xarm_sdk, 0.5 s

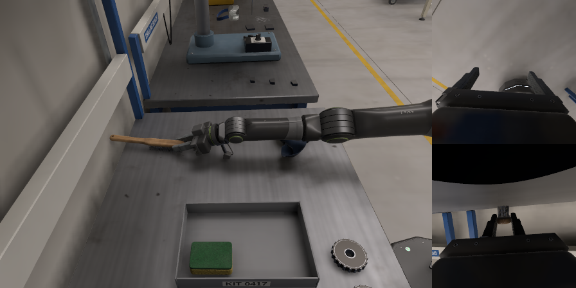R 614 -884 929, 54 -75 -37, 81 59 0, 30. L 641 234 650, 0 0 -100, 0 -100 0, 110. Camera 1010 -242 1547, -50 -57 -65, -72 69 -5
right.set_servo_cartesian([613.6, -884.1, 929.3, 180.0, 68.5, 125.9])
right.set_gripper_position(229)
left.set_servo_cartesian([640.8, 233.9, 649.9, -179.9, 0.1, 0.0])
left.set_gripper_position(850)

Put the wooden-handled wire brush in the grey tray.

right.set_servo_cartesian([590.2, -848.5, 931.4, 179.9, 54.6, 127.0])
right.set_gripper_position(188)
left.set_servo_cartesian([640.6, 233.8, 650.1, -180.0, 0.1, 0.0])
